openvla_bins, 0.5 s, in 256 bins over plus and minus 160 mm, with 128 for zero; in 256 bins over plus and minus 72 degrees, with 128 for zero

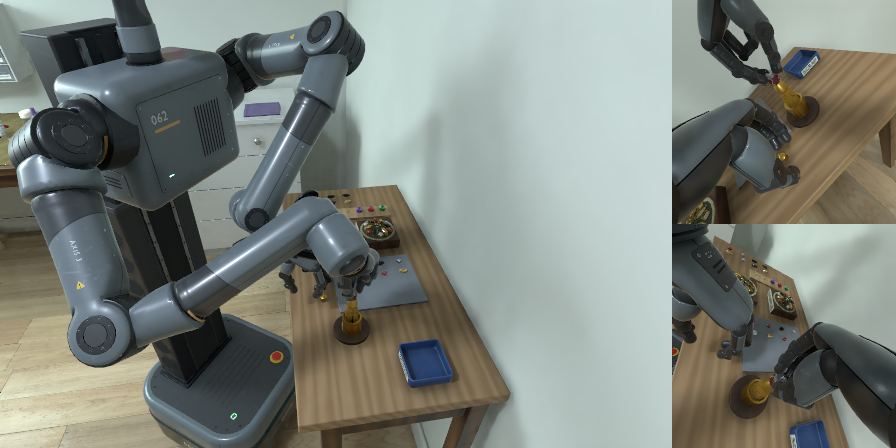R 32 129 757, 0 81 59, 40 -54 74, 10, tips 17 33 123, 25 60 125, 6 59 125, -13 41 66. L -68 142 839, 1 81 59, -99 -6 9, 33, tips 17 -22 123, 26 -72 124, 6 -72 125, -13 -40 67. Base. Camera 1441, 0 -81 -59

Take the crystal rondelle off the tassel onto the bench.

128 116 119 128 128 128 0 128 127 128 127 126 127 128 127 128 128 128 126 128 128 128 128 128 128 89 128 128 128 128 128 128 128 128 128 128 128 128 128 128 128
